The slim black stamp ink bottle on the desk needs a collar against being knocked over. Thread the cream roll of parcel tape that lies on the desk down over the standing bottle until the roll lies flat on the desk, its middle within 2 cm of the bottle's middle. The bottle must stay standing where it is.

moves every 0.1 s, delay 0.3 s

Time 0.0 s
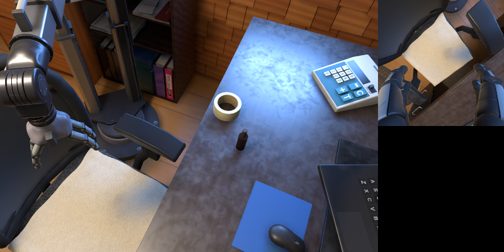C556 R421672344500600500592500538126t518426647i518574647m482574647r482426647e417610369

hold
R504500503
R509500507
R516500512
R523500516
R530500520
R537500525
R540500527
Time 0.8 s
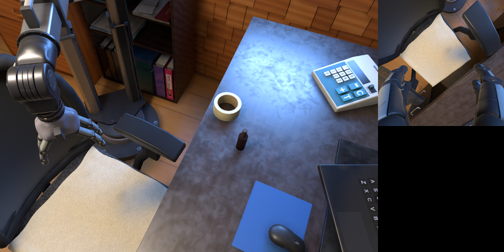C556 R429672350500600500592500538126t518426647i518574647m482574647r482426647e423610374

R531500520
R513500508
R502500501
hold
hold
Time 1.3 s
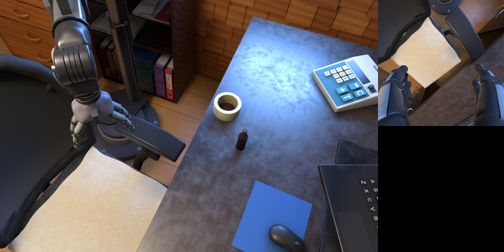C556 R443672360500600500592500538126t518426647i518574647m482574647r482426647e436610384

R501500500
R505500503
R511500508
R518500513
R524500517
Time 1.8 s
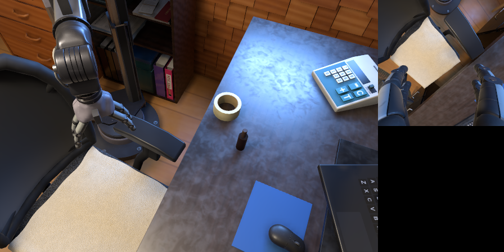C556 R444672360500600500592500538126t518426647i518574647m482574647r482426647e437610384

R532500522
R539500526
R540500527
R539500527
R539500526
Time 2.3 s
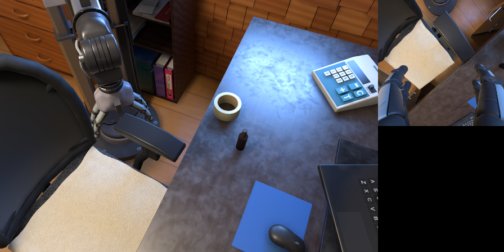C556 R459672371500600500592500538126t518426647i518574647m482574647r482426647e449610394

R540500526
R542500527
R541500528
R539500528
R537500528
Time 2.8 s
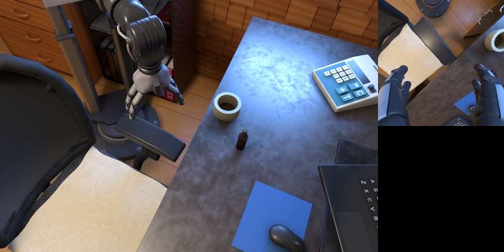C556 R483672388500600500592501538126t518426647i518574647m482574647r482426647e467610407

R537500527
R539500527
R539500525
R539500524
R539500524
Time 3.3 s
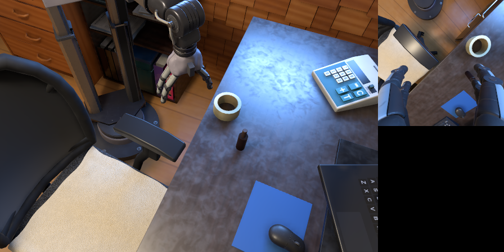C556 R501672402500600500592501538126t518426647i518574647m482574647r482426647e484610420

R538500525
R539500528
R538500528
R534500524
R527500518
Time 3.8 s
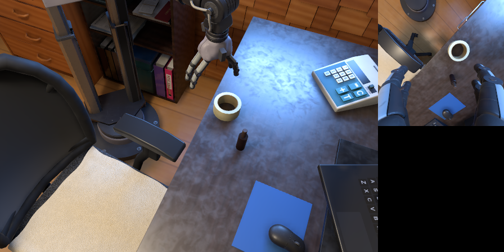C556 R522672416500600500592500538126t518426647i518574647m482574647r482426647e502610431

R520500513
R514500509
R508500505
R502500502
hold
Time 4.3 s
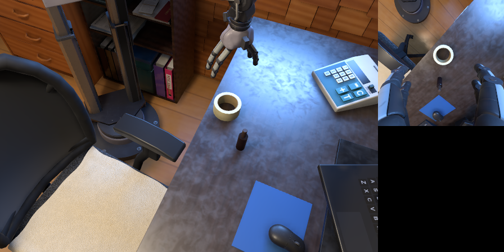C556 R536672425500600500592500538126t518426647i518574647m482574647r482426647e514610438

hold
hold
R500503500
R500508500e500508500
R500513500e500513500
R500518500e500517500
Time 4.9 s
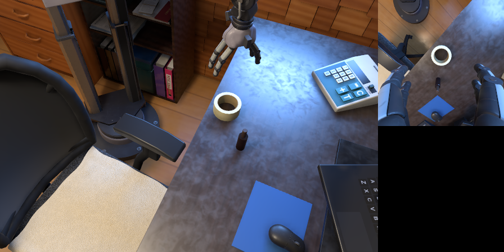C556 R536672426500600500592500538126t518426647i518574647m482574647r482426647e515611439

R500523500e500521500
R500527500e500523500
R500529500e500523500
R500528500e500522500
R500529500e500522500
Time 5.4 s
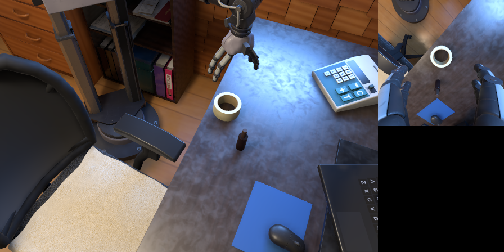C556 R536681426500600500592500538126t518426647i518574647m482574647r482426647e515621439

R500529500e500522500
R500528500e500522500
R500528500e500522500
R500529500e500522500
R500529500e500522500
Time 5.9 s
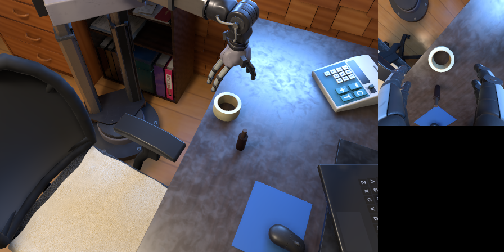C556 R536693426500600500592500538126t518426647i518574647m482574647r482426647e515633439

R500528500e500522500
R500529500e500522500
R500529500e500522500
R500529500e500522500
R500528500e500522500
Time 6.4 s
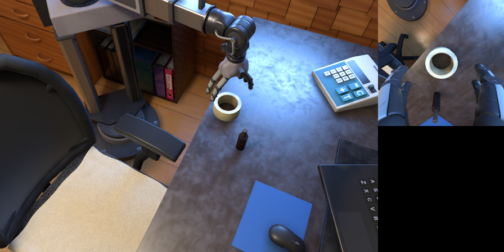C556 R536706426500600500592500538126t518426647i518574647m482574647r482426647e515645439

R500528500e500522500
R500527500e500522500
R500525500e500522500
R500519500e500519500
R500512500
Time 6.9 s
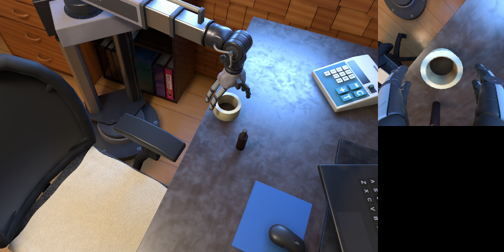C556 R536718426500600500592500538126t518426647i518574647m482574647r482426647e515658439

hold
hold
hold
Rt500505500i500495500m500495500r500505500
hold
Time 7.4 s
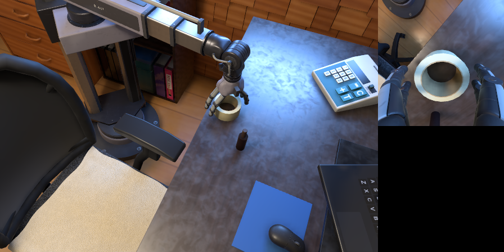C556 R536725426500600500592500538126t518426647i518574647m482574647r482426647e515664439

hold
Rt500503500i500496500m500496500r500504500
Rt500503500i500496500m500496500r500504500
Rt500503500i500496500m500496500r500504500
Rt500503500i500496500m500496500r500504500
Rt500503500i500496500m500496500r500504500
Rt500503500i500496500m500496500r500504500
Rt500503500i500496500m500496500r500504500
Rt500503500i500496500m500496500r500504500
Rt500503500i500496500m500496500r500504500
Rt500503500i500496500m500496500r500504500
Rt500503500i500496500m500496500r500504500
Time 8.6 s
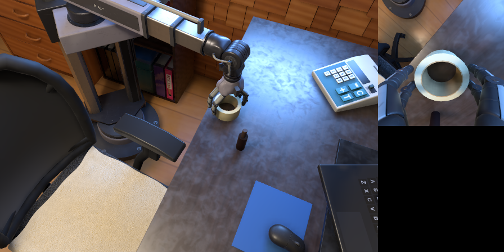C556 R536725426500600500592500538103t518440647i518558647m482558647r482442647e515664439

Rt500503500i500496500m500496500r500504500
Rt500504500i500496500m500496500r500504500
Rt500504500i500496500m500501500r500499500
Rt500499500i500499500m500499500r500501500
Rt500506501i500489501m500488501r500511501
Rt500514501i500479500m500476500r500522500
Rt500520499i500472498m500470498r500529498
Rt500519499
hold
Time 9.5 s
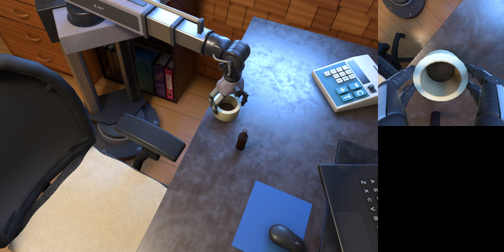C556 R536725426500600500592500538091t519445647i518552647m482554647r482447647e515664439

Rr500529498
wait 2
R500498500
R500494500e500494500
R500487500e500487500
R500480500e500481500
R500474500e500478500
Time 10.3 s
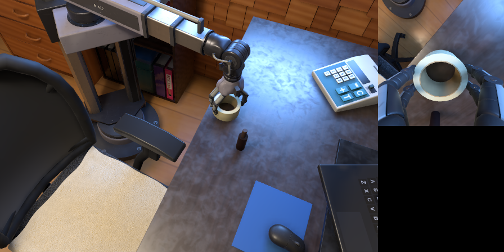C556 R536723426500600500592500538088t519447647i518551647m482553647r482447647e515663439

R500469500e500477500
R500470500e500477500
R500471500e500478500
R500471500e500478500
R500471500e500478500
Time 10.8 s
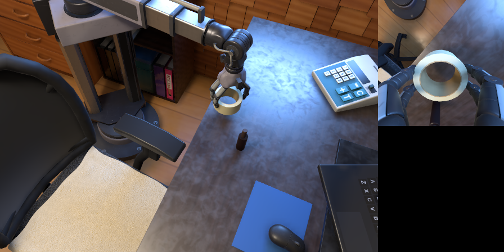C556 R536712426500600500592500538088t519447647i518551647m482553647r482447647e515651439

R500471500e500478500
R500471500e500478500
R500471500e500478500
R500472500e500478500
R500475500e500478500
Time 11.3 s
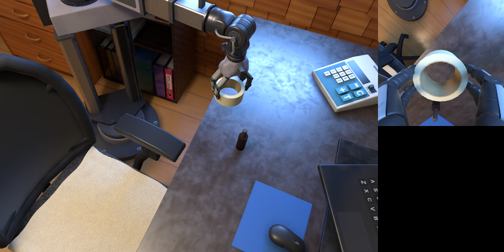C556 R536700426500600500592500538088t519447647i518551647m482553647r482447647e515638439

R500481500e500481500
R500491500
hold
hold
hold
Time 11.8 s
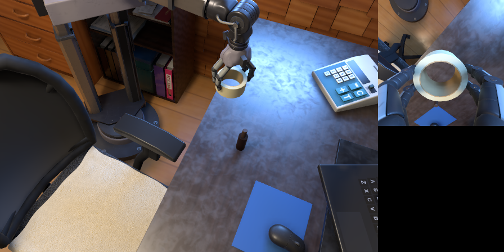C556 R536690426500600500592500538088t519447647i518551647m482553647r482447647e515628439

hold
R502499495
R503499490
R504500484
R504500480
R505500475
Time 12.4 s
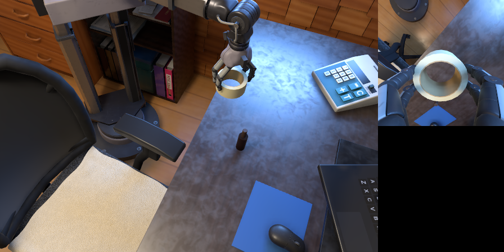C556 R537690424500600500592500538088t519447647i518551647m482553647r482447647e515628437

R506500471t499517500i501473498m501472498r501529498
R507500469i501473498m501472498r501529498
R507500468i501473498m501472498r501529498
R507500469i501474498m501472498r501529498
R507500474i501474498m501472498r501529498
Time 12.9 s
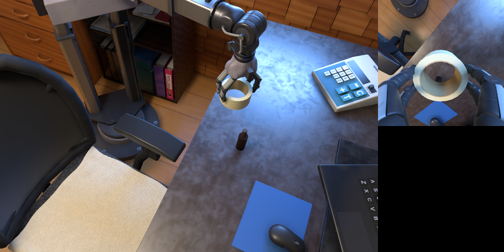C556 R540690410500600500592500538088t519447647i518551647m482553647r482447647e519628424

R504500484i501474498m501472498r501529498
Ri501473498m501472498r501529498
Ri501473498m501472498r501529498
Ri502474498m502472498r502529498
Ri502474498m502472498r502529498
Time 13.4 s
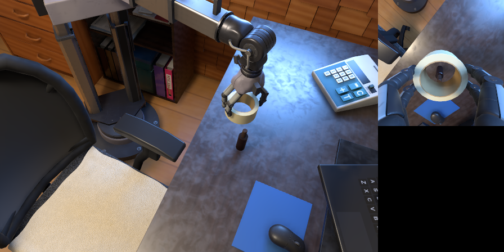C556 R543690399500600500592500538088t519447647i518551647m482553647r482447647e523628414

R500500500i502474498m502472498r502529498
R501500498i502474498m502472498r502529498
R503500487i502474498m502472498r502529498
R506500474i502474498m502472498r502529498
R509500468i502474498m502472498r502529498
R507500476i502474498m502472498r502529498
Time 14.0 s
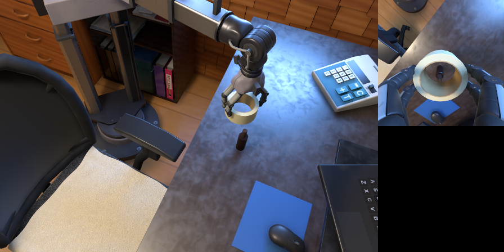C556 R543690397500600500592500538088t519447647i518551647m482553647r482447647e524628412

R503500490i502474498m502472498r502529498
Ri502474498m502472498r502529498
Ri502474498m502472498r502529498
Ri502474498m502472498r502529498
R501500499i502474498m502472498r502529498
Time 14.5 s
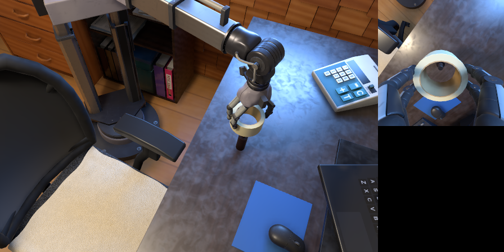C556 R546690387500600500592500538088t519447647i518551647m482553647r482447647e527628403

R501500496i502474498m502472498r502529498
R501500493i502474498m502472498r502529498
R501500495i502474498m502472498r502529498
Ri502474498m502472498r502529498
Ri502474498m502472498r502529498
Ri502474498m502472498r502529498
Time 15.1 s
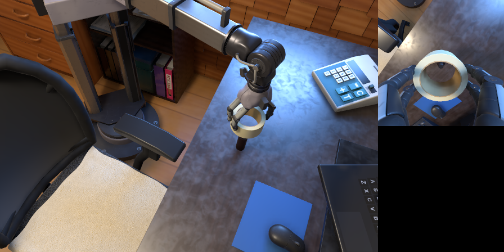C556 R547690385500600500592500538088t519447647i518551647m482553647r482447647e527628401

Ri502474498m502472498r502529498
R500504500i502474498m502472498r502529498e500504500
R500510500t498517500i502474498m502472498r502529498e500511500
R500518500i502474498m502472498r502529498e500517500
R500524500i502474498m502472498r502529498e500521500
R500528500t499517500i502474498m502472498r502529498e500522500
R500528500i502474498m502472498r502529498e500523500
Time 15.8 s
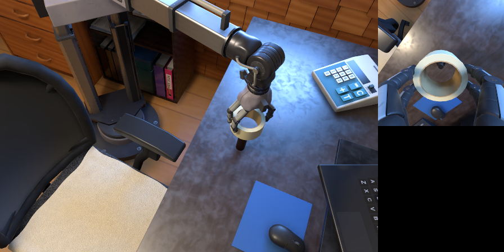C556 R547694385500600500592500538088t518447647i518551647m482553647r482447647e527633401

R500528500i502474498m502472498r502529498e500522500
R500528500i502474498m502472498r502529498e500522500
R500528500i502474498m502472498r502529498e500522500
R500528500i502474498m502472498r502529498e500522500
R500528500i502474498m502472498r502529498e500522500
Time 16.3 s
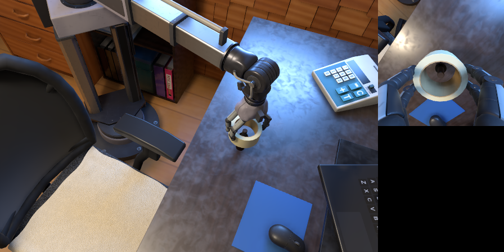C556 R547707385500600500592500538088t518447647i518551647m482553647r482447647e527645401

R500528500i502474498m502472498r502529498e500522500
R500525500i502474498m502472498r502529498e500522500
R499519500i502474498m502472498r502529498e500519500
R499510500i502474498m502472498r502529498
Ri502474498m502472498r502529498
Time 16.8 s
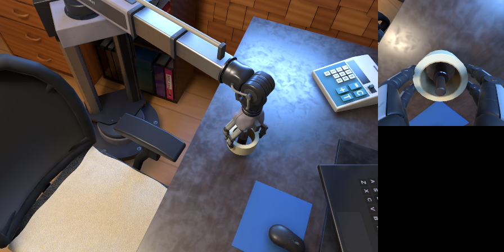C556 R547719385500600500592500538088t518447647i518551647m482553647r482447647e527658401

Ri502474498m502472498r502529498
Ri502474498m502472498r502529498
Ri502474498m502472498r502529498
Ri502474498m502472498r502529498
R500503500i502474498m502472498r502529498e500503500
R500508500i502474498m502472498r502529498e500509500
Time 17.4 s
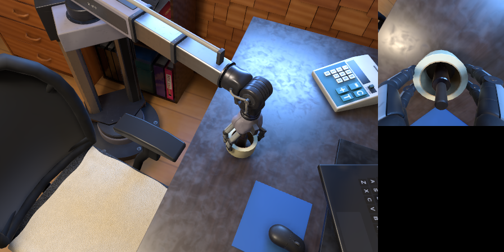C556 R547722385500600500592500538088t518447647i518551647m482553647r482447647e527660401

R501511500i502474498m502472498r502529498e500512500
R501508500i502474498m502472498r502529498
Ri502474498m502472498r502529498
Ri502474498m502472498r502528498
Ri502474498m502472498r502528498
Ri502474498m502472498r502529498
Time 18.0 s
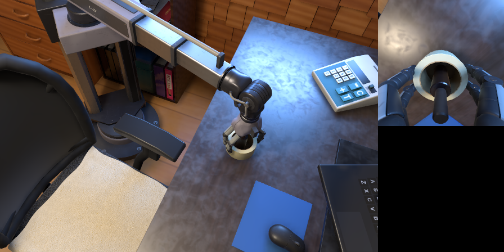C556 R547725385500600500592500538088t518447647i518551647m482553647r482447647e528664401

Rt499516500i502475498m502473498r502527498
Rt500508500i501488500m501487500r501513500
Rt500499500i500500501m500500501r500500501
Ri500501500m500501500r500499500
Rt500499500i500501500m500501500r500499500
Rt500498500i500502500m500501500r500499500
Rt500497500i500503500m500503500r500497500
Rt500490500i500510500m500510500r500491500
Rt500488500i500514500m500514500r500486500
Rt500487501i500517500m500515500r500485500
Rt500493500i500512499
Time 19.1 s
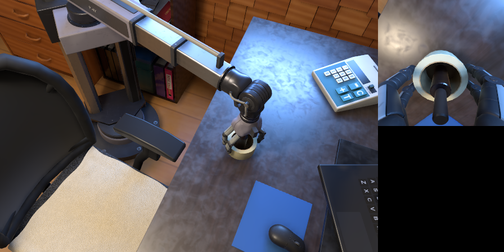C556 R547725385500600500592500538097t519442647i518555647m482557647r482443647e527664401

Rt500495500
Rt500497499r500499500
hold
hold
hold
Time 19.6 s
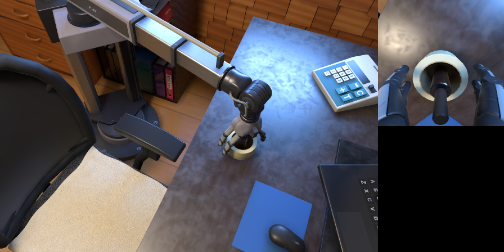C556 R547725385500600500592500538126t519426647i518574647m482574647r482426647e527664401

hold
R500497500
R500492500e500492500
R499486500e500486500
R499481500e500482500
R500476500e500479500
R500471500e500477500
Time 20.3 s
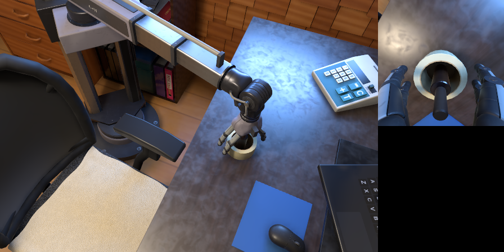C556 R547723385500600500592500538126t519426646i518574646m482574647r482426647e527661401

R500472500e500478500
R500471500e500478500
R500471500e500478500
R500471500e500478500
R500472500e500478500
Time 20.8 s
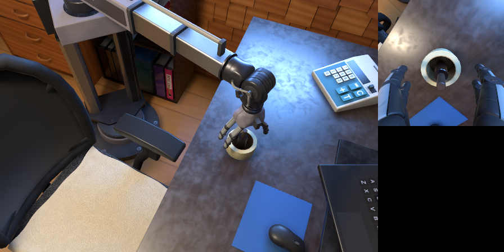C556 R547711385500600500592500538126t519426646i518574646m482574647r482426647e527648401

R500472500e500478500
R500471500e500478500
R500471500e500478500
R500471500e500478500
R500472500e500478500
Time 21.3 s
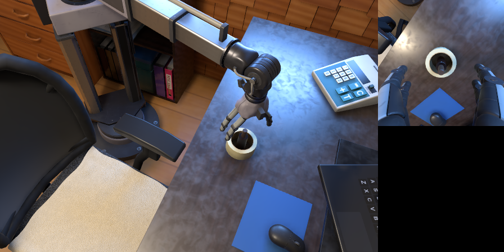C556 R547699385500600500592500538126t519426646i518574646m482574647r482426647e527636401

R500471500e500478500
R500471500e500478500
R500472500e500478500
R500474500e500478500
R500477500e500478500
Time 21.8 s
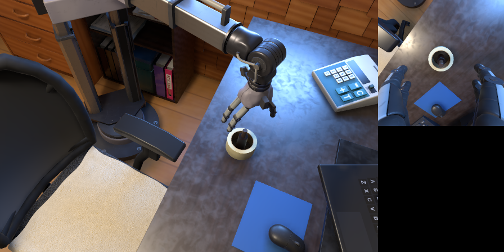C556 R547686385500600500592500538126t519426646i518574646m482574647r482426647e527623401

R500484500e500484500
R500493500
hold
hold
R500500500
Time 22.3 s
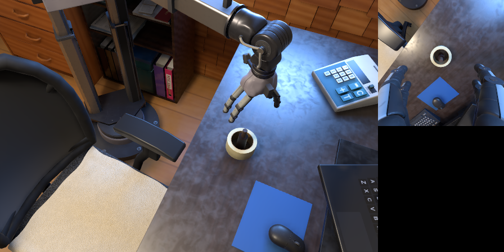C556 R547676385500600500592500538126t519426646i518574646m482574647r482426647e527614401

hold
hold
hold
hold
hold
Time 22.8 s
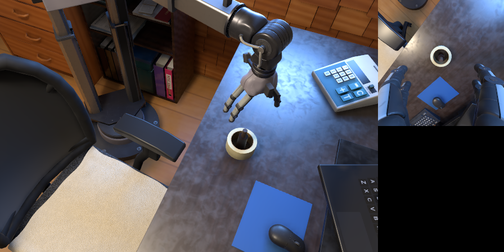C556 R547676385500600500592500538126t519426646i518574646m482574647r482426647e527614401

hold
hold
hold
